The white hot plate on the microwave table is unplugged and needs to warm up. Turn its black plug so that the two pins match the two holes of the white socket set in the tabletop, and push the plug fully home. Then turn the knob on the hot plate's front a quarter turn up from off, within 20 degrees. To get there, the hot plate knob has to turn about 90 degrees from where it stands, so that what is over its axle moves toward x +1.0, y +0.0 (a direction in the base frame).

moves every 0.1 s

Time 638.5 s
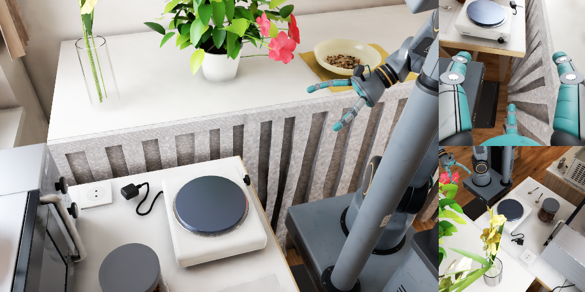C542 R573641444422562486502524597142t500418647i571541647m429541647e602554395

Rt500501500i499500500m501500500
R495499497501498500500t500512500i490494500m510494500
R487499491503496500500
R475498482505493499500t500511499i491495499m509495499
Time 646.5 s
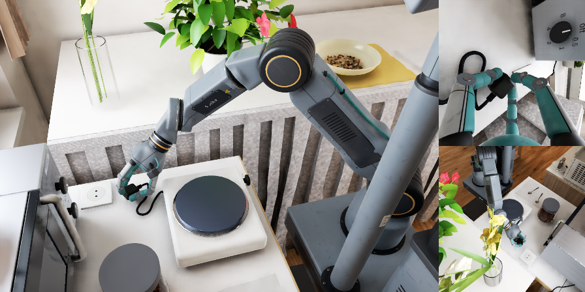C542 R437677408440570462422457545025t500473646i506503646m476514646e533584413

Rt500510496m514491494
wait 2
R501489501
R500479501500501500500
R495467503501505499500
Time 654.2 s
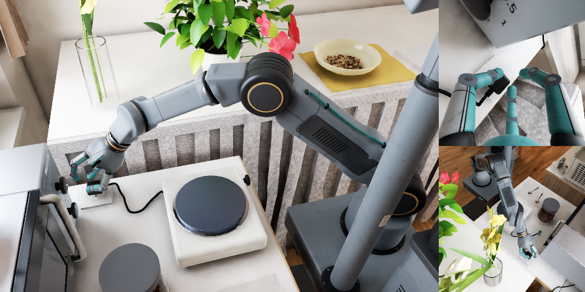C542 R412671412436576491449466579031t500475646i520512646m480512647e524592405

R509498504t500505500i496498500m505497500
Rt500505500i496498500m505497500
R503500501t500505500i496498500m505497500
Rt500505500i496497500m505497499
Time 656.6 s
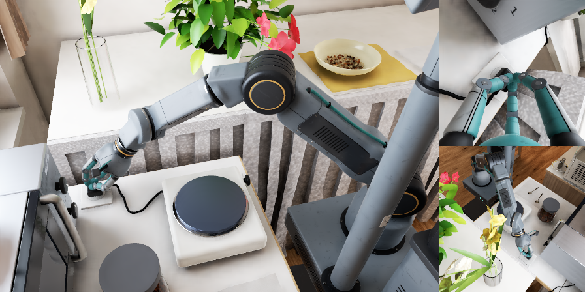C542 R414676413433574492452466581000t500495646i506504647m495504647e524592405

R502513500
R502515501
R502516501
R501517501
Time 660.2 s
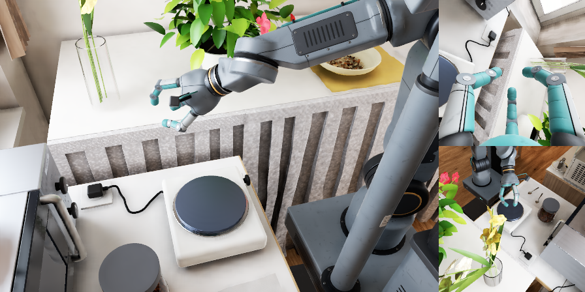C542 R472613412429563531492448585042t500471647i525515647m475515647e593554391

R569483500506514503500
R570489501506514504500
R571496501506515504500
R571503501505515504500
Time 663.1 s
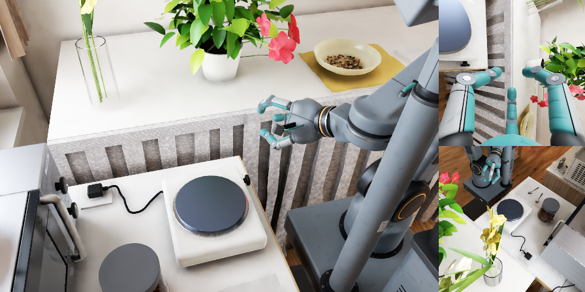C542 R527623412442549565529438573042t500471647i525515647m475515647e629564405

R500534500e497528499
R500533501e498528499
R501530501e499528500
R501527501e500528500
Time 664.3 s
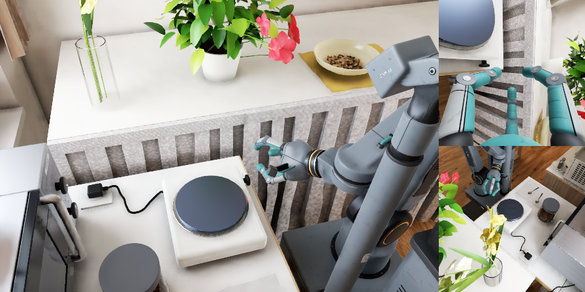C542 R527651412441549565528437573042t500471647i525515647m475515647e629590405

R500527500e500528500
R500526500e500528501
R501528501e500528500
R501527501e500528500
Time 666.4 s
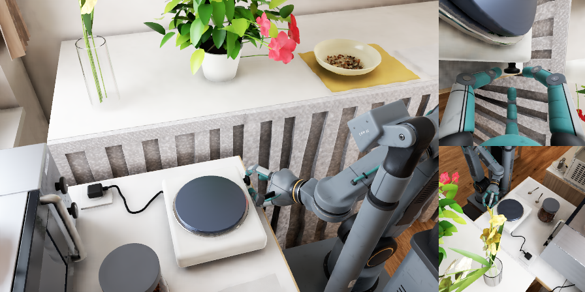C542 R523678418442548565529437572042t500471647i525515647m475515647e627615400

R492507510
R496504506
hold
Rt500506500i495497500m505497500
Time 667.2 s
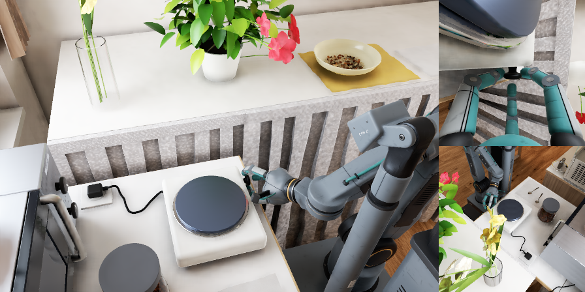C542 R521680420441548565528437572028t500477648i522513649m484509647e626614397

Rt500511493i484489489m510494492
R501499501498500500500i484490491
R502499501492499499500t500513495i483490492m508496496
R502498502485498497500m503498499
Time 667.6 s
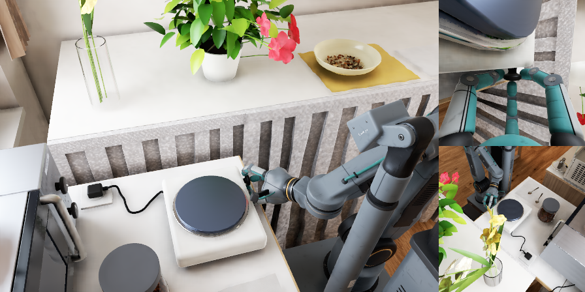C542 R521681420441549565528437573021t500477646i520513646m493504639e626614397

R502498502479497497500i484489492
R502497503476497497500m500500501
R502497503474497497500
R502497503474497498500
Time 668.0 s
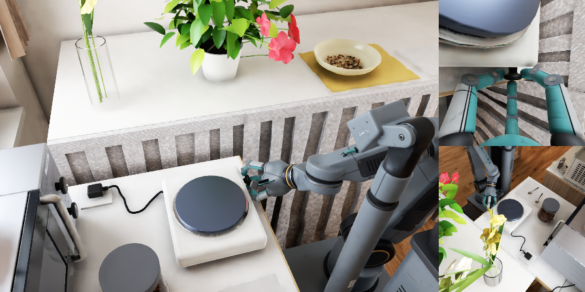C542 R521681420442566548523456587020t500478646i521513646m494503640e632616391

R502497504474497498500
R501497504474498499500
R501498504474498499500
R501498504474498499500
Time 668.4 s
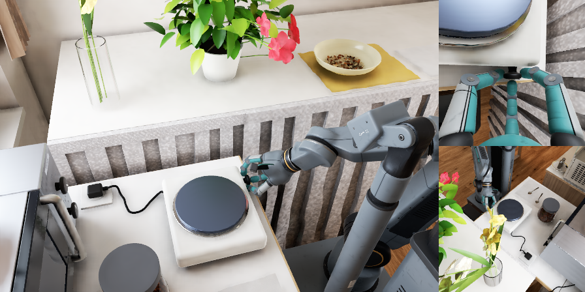C542 R521681420444578527520482596020t500477646i522512646m494504640e630615381

R500498503474498499500
R500498503474498499500
R500498503473499499500
R500499504473499499500
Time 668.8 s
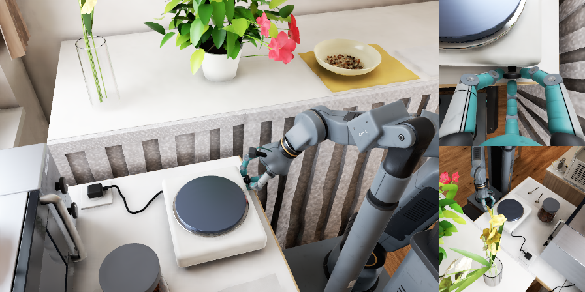C542 R521681420445583506519505598020t500477646i522512646m494504640e621614378

R500499504473499499500
R500499504474500499500
R501499504474500499500
R501499504474501499500
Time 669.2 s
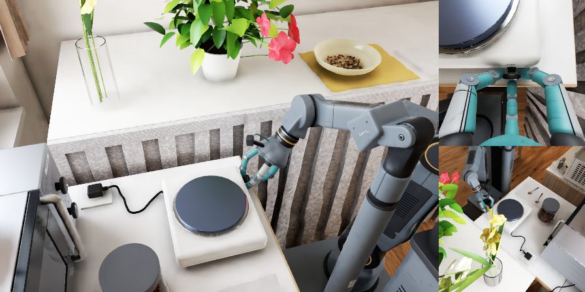C542 R521681420446582479519535592019t500477646i520512646m494504640e611611381

R501500504473501498500
R501500504473501498500
R502500503474502498500i486491493
R503500503475502498500t500510496i490493495
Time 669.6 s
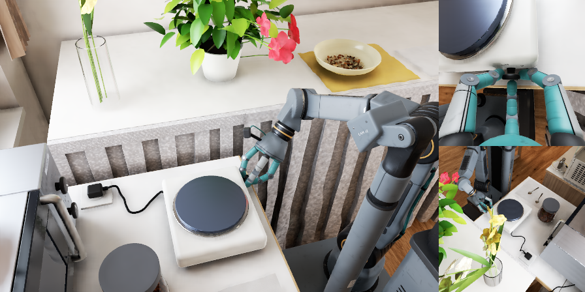C542 R520681420447574458521559578018t500477646i518511646m494504640e602610389

R503499503482502499500t500504499i497498499
Rt500499500i501500500m499501500
R502499502495500500500t500497500i503502500m497502501
Rt500496499i504503500m495503501
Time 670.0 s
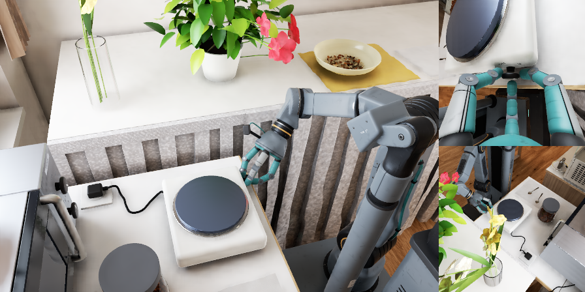C542 R521681420447567448523570568023t500473647i520512646m493504640e598611394

R501499501t500495499i507503500m487507504
Rt500495499i505502500m485508505
Rt500498500i503501500m487507505
R502499500t500501500m491505503
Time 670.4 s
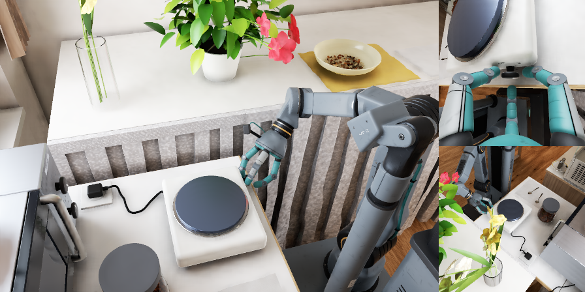C542 R521681421448567447523571567041t500468646i526515646m479512645e597611395

R510498502
R519496504
R529493503503500501500
R534490500507500502500
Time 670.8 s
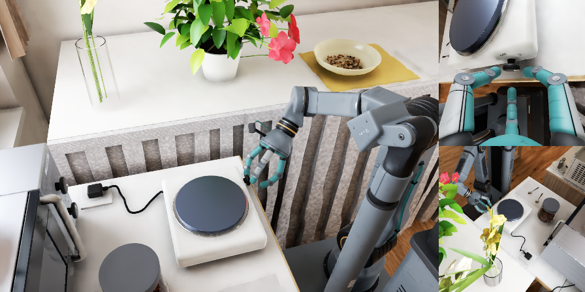C542 R526680421447567447522571567043t500470646i526515646m475514646e599611393

R534488494511500503500
R529488489514500503500
R523490488514500503500
R517492490511500502500
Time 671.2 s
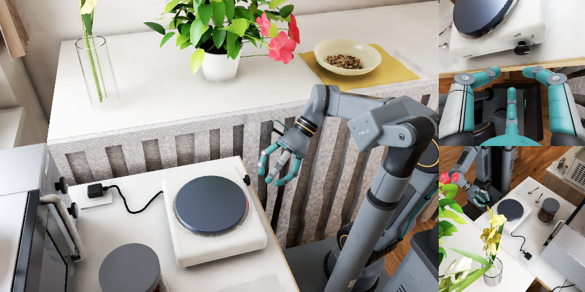C542 R535677419445571457520562576043t500470646i526515646m475514646e606611380

R511495493507499501500
R506497497
hold
hold
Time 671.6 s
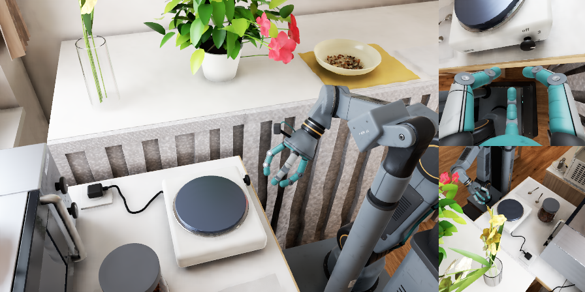C542 R538676417444573461519557580043t500470646i526515646m475514646e609612375

hold
hold
hold
hold
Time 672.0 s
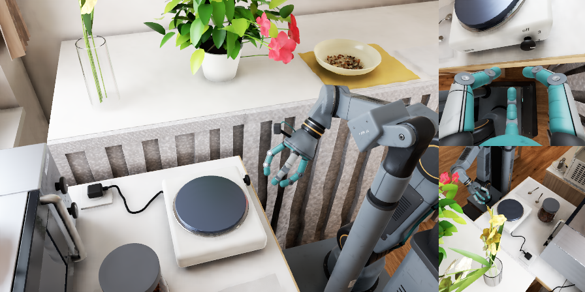C542 R538676418444573461519557580043t500470646i526515646m475514646e609612375

hold
hold
hold
hold
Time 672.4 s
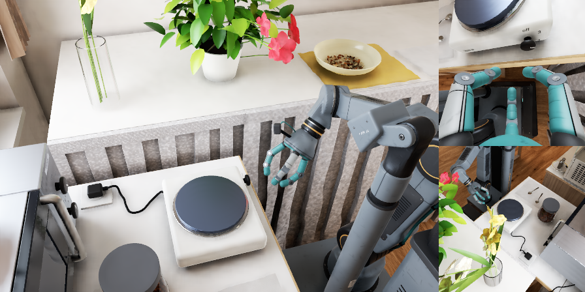C542 R538676418444573461519557580043t500470646i526515646m475514646e609612375

done
